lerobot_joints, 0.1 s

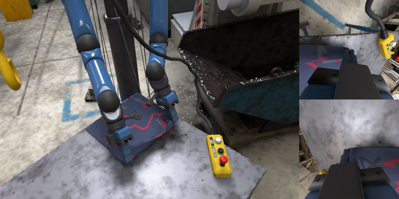R joints -9 48 38 2 -55 66, 793 -97 904, 50 11 -86, -71 -51 -48, 7. L joints -17 24 80 -20 -87 131, 643 127 898, 37 24 -90, 81 39 44, 4. Torso joints 708. Camera 1293 -77 1623, -73 12 -67, 22 97 -6
{"right_j1.pos": -9.0, "right_j2.pos": 48.0, "right_j3.pos": 37.8, "right_j4.pos": 1.9, "right_j5.pos": -55.2, "right_j6.pos": 65.7, "right_grip.pos": 8, "left_j1.pos": -16.5, "left_j2.pos": 24.4, "left_j3.pos": 79.7, "left_j4.pos": -19.8, "left_j5.pos": -86.8, "left_j6.pos": 130.8, "left_grip.pos": 4, "t1.pos": 708.3}

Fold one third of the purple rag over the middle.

{"right_j1.pos": -8.4, "right_j2.pos": 46.2, "right_j3.pos": 47.3, "right_j4.pos": 1.8, "right_j5.pos": -66.0, "right_j6.pos": 66.0, "right_grip.pos": 1, "left_j1.pos": -18.6, "left_j2.pos": 22.2, "left_j3.pos": 86.2, "left_j4.pos": -22.3, "left_j5.pos": -88.9, "left_j6.pos": 131.7, "left_grip.pos": 2, "t1.pos": 708.3}
